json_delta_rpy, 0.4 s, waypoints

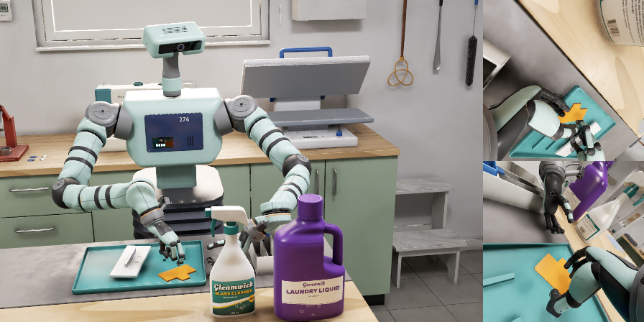R 538 -25 32, -6 7 -100, 84 55 -1, 28, tips 13 11 94, 13 67 96, 5 37 60. L 582 78 66, 2 -100 0, 0 0 100, 24, tips 13 -20 105, 18 -56 106, 4 -57 105. Base. Camera 2014 -14 750, -95 12 -29, 13 99 -2

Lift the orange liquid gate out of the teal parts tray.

{"right": {"position": {"x": 3.7, "y": 34.3, "z": -9.0}, "rotation": {"roll": -4.0, "pitch": -3.6, "yaw": -1.4}, "grip": 0.31, "thumb": {"thumb_x": 0.3, "thumb_y": 2.8, "thumb_z": -1.0}, "index": {"index_x": 0.1, "index_y": -2.5, "index_z": -1.6}, "middle": {"middle_x": 0.0, "middle_y": -0.1, "middle_z": -1.3}}, "left": {"position": {"x": 0.0, "y": 0.4, "z": -0.1}, "rotation": {"roll": 0.1, "pitch": 0.0, "yaw": 0.0}, "grip": 0.13, "thumb": {"thumb_x": 0.5, "thumb_y": -7.1, "thumb_z": -2.0}, "index": {"index_x": 0.0, "index_y": 5.3, "index_z": -1.5}, "middle": {"middle_x": 0.0, "middle_y": 2.7, "middle_z": -0.5}}}
